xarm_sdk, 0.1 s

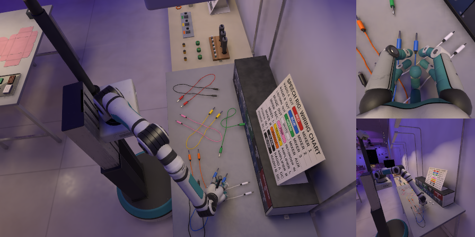R 473 -401 912, 44 50 -74, 4 -84 -54, 26, tips 0 -25 147, 24 -8 147, 11 15 147, 12 -17 93, -17 -5 147. Base. Camera 329 -766 2225, 2 54 -84, 96 -23 -13
arm.set_servo_cartesian([472.5, -400.8, 911.7, -143.9, -22.8, -12.8])
arm.set_gripper_position(142)
arm.move_thumb(0.0, -24.7, 146.6)
arm.move_index(23.7, -8.0, 147.2)
arm.move_middle(10.5, 15.0, 146.6)
arm.move_ring(12.0, -16.8, 93.0)
arm.move_little(-17.3, -5.4, 146.5)
base.move(0.0, 0.0, 0.0)

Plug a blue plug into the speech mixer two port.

arm.set_servo_cartesian([493.8, -375.7, 899.7, -143.9, -22.9, -13.6])
arm.set_gripper_position(140)
arm.move_thumb(0.0, -24.8, 146.6)
arm.move_index(24.1, -8.0, 147.7)
arm.move_middle(10.4, 14.8, 146.0)
arm.move_ring(11.9, -16.7, 93.0)
arm.move_little(-17.3, -5.5, 145.9)
